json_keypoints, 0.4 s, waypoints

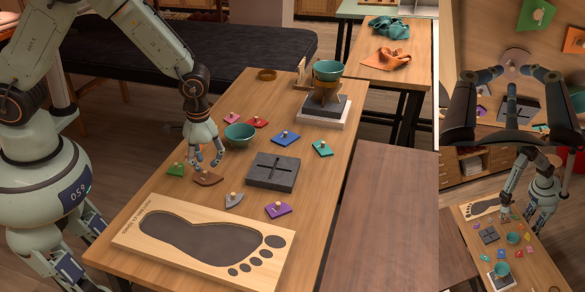R 436 109 913, 0 0 -100, 29 96 0, 34, tips 0 -25 147, 22 13 146, -22 13 146. Base. Camera 779 -671 1570, -29 76 -58, 95 30 -7
{"arm": {"points": [436.0, 109.2, 1033.0, 427.7, 83.5, 912.9, 443.4, 135.2, 913.0], "thumb": [0.0, -24.7, 146.5], "index": [21.7, 12.6, 146.5], "middle": [-21.9, 12.5, 146.5]}, "base": [0.0, 0.0, 0.000]}

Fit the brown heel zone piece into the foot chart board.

{"arm": {"points": [435.4, 110.0, 998.2, 427.2, 84.5, 878.2, 442.7, 135.9, 878.2], "thumb": [0.0, -24.3, 146.3], "index": [21.4, 13.0, 146.7], "middle": [-21.5, 12.0, 146.7]}}
